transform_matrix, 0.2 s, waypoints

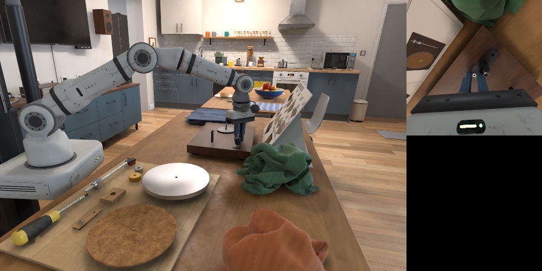R 753 158 61, 0 0 -100, -83 -56 0, 13. Base. Camera 649 -790 401, -4 94 -33, 100 5 2
matrix: 0.563 -0.827 0.000 0.753 -0.827 -0.563 0.003 0.158 -0.003 -0.002 -1.000 0.061; gripper: 0.013
base: 0.000 0.000 0.000

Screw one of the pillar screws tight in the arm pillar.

matrix: 0.560 -0.829 0.000 0.753 -0.829 -0.560 0.003 0.158 -0.003 -0.001 -1.000 0.062; gripper: 0.010
